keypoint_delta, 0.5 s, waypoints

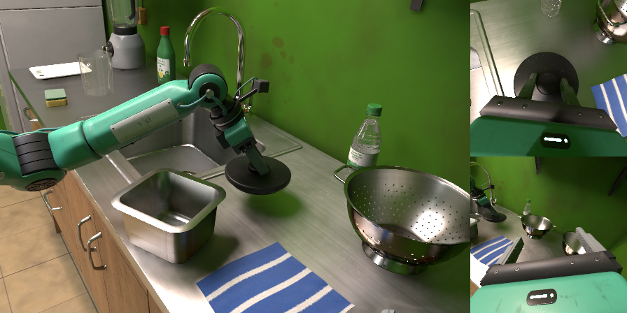R 179 227 168, 48 7 88, 81 -43 -40, 110. L 72 410 726, 54 84 8, 16 -1 -99, 49. Camera 1418, 2 48 88, 100 -5 0

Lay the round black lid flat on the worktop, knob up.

R500500500500499500499499500 L500548500499500512502500492
